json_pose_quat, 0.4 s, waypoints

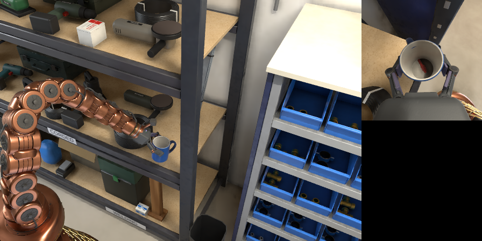R 550 -324 837, 30 -71 -64, -91 -41 3, 77. Camera -326 -869 1919, 66 34 -67, 47 -88 1
{"arm": {"position": [0.550, -0.324, 0.837], "rotation": [0.241, 0.766, -0.484, 0.348], "gripper": 0.077}}

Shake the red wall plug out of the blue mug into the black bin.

{"arm": {"position": [0.455, -0.360, 0.839], "rotation": [0.228, 0.765, -0.516, 0.310], "gripper": 0.068}}
